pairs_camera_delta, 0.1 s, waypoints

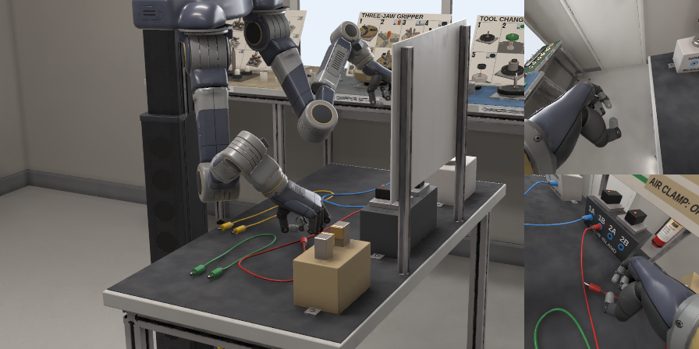R 88 125 1822, 4 85 52, 100 -2 -5, 10, tips 17 29 106, 18 65 108, 7 43 74, -10 40 66, -22 39 59. L 351 -186 2451, 2 100 2, -100 2 4, 10, tips 17 -29 107, 18 -65 108, 6 -43 74, -10 -40 66, -21 -39 59. Base. Camera 1519, -3 -96 -28

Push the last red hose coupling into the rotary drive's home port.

R: position x=+1 y=+24 z=+29 rotation rx=-0.2 ry=+0.9 rz=+0.6 grip=+1 thumb thumb_x=+0 thumb_y=-1 thumb_z=+1 index index_x=+0 index_y=+0 index_z=+0 middle middle_x=+0 middle_y=+0 middle_z=+0 ring ring_x=+0 ring_y=+0 ring_z=+0 little little_x=+0 little_y=+0 little_z=-1 | L: position x=+0 y=+0 z=+1 rotation rx=+0.0 ry=-0.1 rz=-0.1 grip=+1 thumb thumb_x=-1 thumb_y=+0 thumb_z=+0 middle middle_x=+0 middle_y=+0 middle_z=+0 ring ring_x=+0 ring_y=+0 ring_z=-1 little little_x=+0 little_y=+0 little_z=-1 | base forward=+0 left=+1 turn_left=+0.0
